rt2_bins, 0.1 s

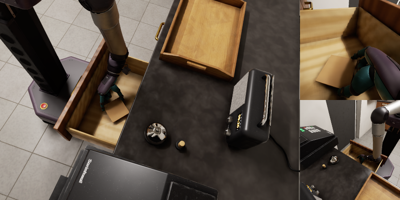R 444 -181 712, 42 -33 -85, -61 -79 0, 58, tips 15 -2 125, 15 98 126, 7 45 63, -10 43 56, -22 42 51. Camera 644 -520 1604, -4 42 -91, 95 31 10

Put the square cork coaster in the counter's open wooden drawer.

0 128 128 127 128 128 128 140 128 128 128 128 128 128 128 128 128 128 128 128 128 128 128
